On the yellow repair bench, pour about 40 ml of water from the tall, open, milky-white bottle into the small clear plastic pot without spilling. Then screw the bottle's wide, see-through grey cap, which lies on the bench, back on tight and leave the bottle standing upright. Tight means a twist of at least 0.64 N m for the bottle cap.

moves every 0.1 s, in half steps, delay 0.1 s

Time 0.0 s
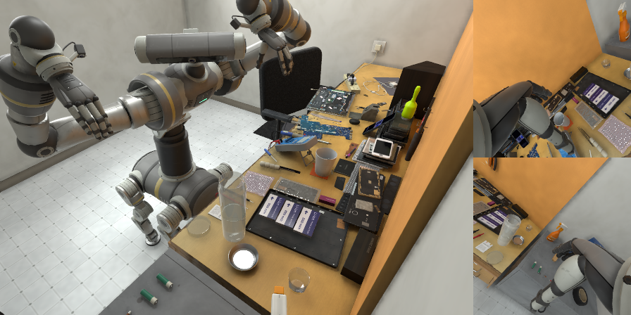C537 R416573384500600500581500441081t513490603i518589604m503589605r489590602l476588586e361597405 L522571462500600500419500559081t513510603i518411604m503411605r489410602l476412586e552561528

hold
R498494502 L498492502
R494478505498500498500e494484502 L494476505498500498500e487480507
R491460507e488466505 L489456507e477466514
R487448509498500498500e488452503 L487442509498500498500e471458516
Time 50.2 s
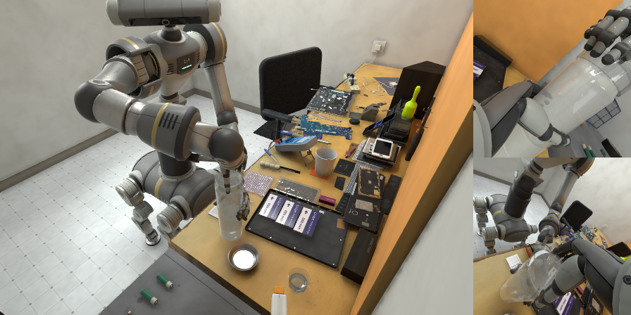C537 R489622393497600500523501597075t506494604i520581606m505581606r490577602l477577591e414563391 L488649390448500415415500552067t512501604i518420606m504424606r489422602l476411585e483648517

R502504496500546498500t513543500e460492499
R502504496498530500500t516544499i495475500
R502504496498516500500
Rt519545499m497477497
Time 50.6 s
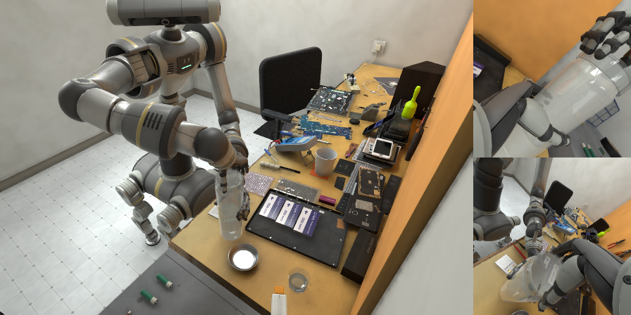C537 R489622393498600500545501589074t502494603i520580606m506581606r490576602l477577591e410562391 L488649390446500416416500554067t512501604i518421606m504424606r489423602l476411585e485647517

Rt520546499i495477500
R500500500500500500500
Rt521547499m496478498r499495500
Rt521547499r499497500
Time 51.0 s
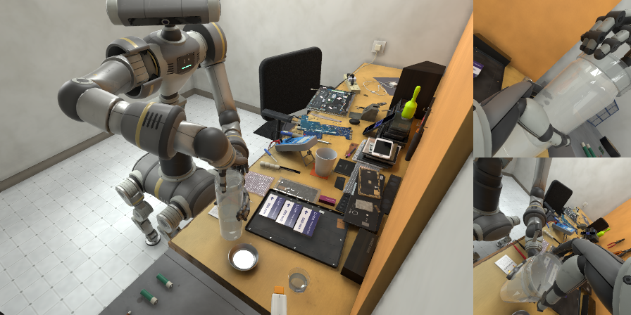C537 R489622393498600501543500590074t505493603i519580606m505580606r490575602l477577591e410562391 L488649390446500416416500554067t512502604i518421606m504424606r489423602l476411585e485647517

Lt502456495i499521500r501507500
R500500500500500500500
Rt520548498i495477501m498479498r500498500
Rt519548498m500481498r501500500
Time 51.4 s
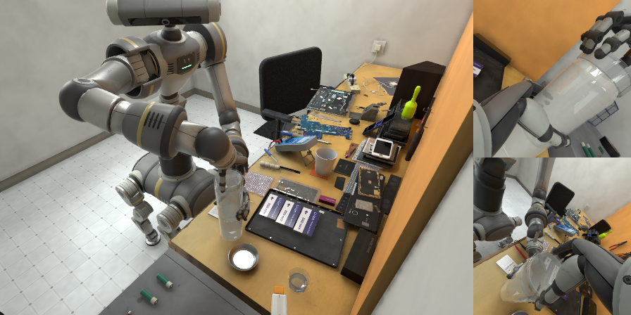C537 R489622393497600500540501592074t509493604i519580606m501579606r489574602l477577591e411562391 L488649390446500416416500554066t512502604i517422606m504425606r490423603l476411585e485647517

hold
Rt516546498i496476500m501482498
R502502498500508500500t509522503i498489501m500491500
R502504496498502498500t499500500i500499500m500500501r499500500
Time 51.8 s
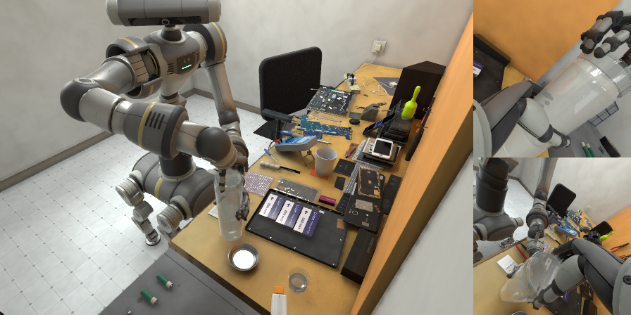C537 R489622393497600500540501592075t510493604i518581606m501579606r489575602l477577591e411562391 L488649390446500416416500554066t512502604i517422606m504425606r490423603l476411585e485647517

R502504494498498498500t500499500i500501500m500501500l500501500
R500502496500498500500m500501500r499501500 Lt502458497i499518501m500519497r500507500
R500498498t501500500i499500501m500501500r500502500l500502499 Lt501480501i500509501m500511499r500503500
R500492500t501498499i499500500m500501500 Lt499500500i500501500m501500500r501500500
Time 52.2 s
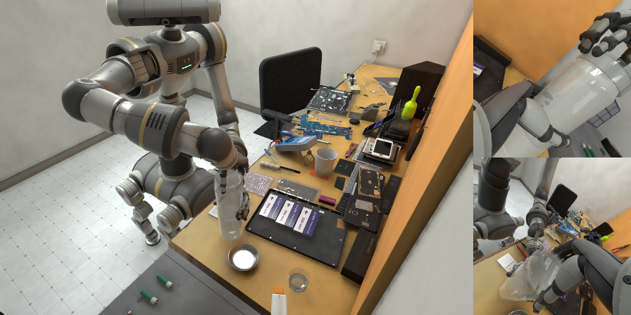C537 R489622392498600500538501592080t508490603i519584606m501581606r488575602l477577591e412562391 L488649390448500415415500552067t512502604i517422606m503424606r489423603l476411585e483648517

R498482500t501494497i499504499m500506500r500506500l500506497 Lt500501500i500501500r500499500l500499500
R496470498500498500500t503489493i499512494m501513496r501509500l499511495 Li500501500m500499500l500499499
R494460498500490500500t503487493i500518490m501517493r501518497l499517490 Lt499500500i500501501r500499500l500499499
R490456499500482500500t502490494i500513492m502514493r501518494l499517488 Li500500501m500499500r500498500l500498498
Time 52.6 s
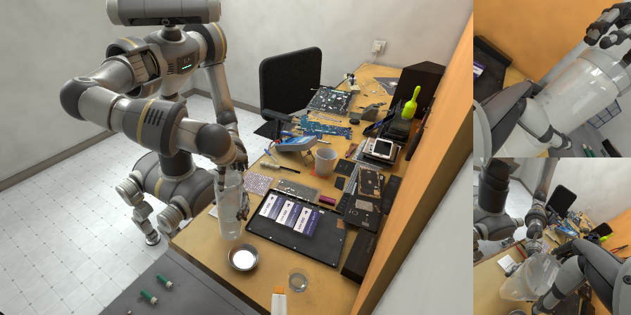C537 R489617392498600500537501593081t511483599i518591604m502590605r489584602l477584588e411560392 L488649390448500414414500552072t512506604i517419605m504422606r490422603l476411584e482648517

R484458499500476500500t501495497m501508495 L504500504t500503500i500496500m500495499r500494500l500494496
R480462496500472500500t501499499r500508495 L507500513t500506499i500493499m500488499r500492500l500492494
R480466496500472500500t501501501l499503497 L518500528t501509497i500488496m500487498r500489498l499491493
R482470497500474500500t500502501l499503497 L528498546t501510495i500487494m500487496r500488496l498492492
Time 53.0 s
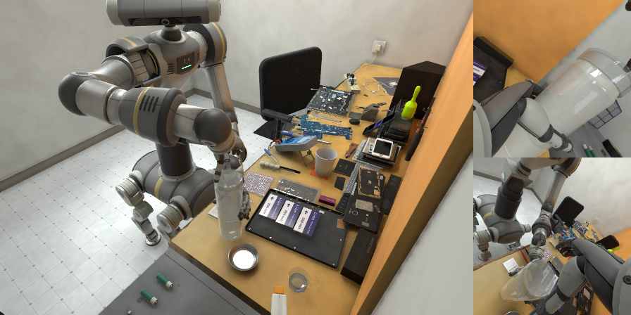C537 R485608391499600499519501598081t513476595i518601597m503601598r490600596l477596580e411558392 L489649392448500414414500552081t512510603i517412605m504414606r490415603l476403579e484649520

R486478499500478500500 L539496563t498509495i500489493m500489494r500489495
R492486499500486502500 L546490576t499508495i500492494m500490494r500490495l499496496
R496492500500494502500 L548484580t499504497i500496497r500493496l499497496
R498498500500498500500 L542482574t501502498l499497496
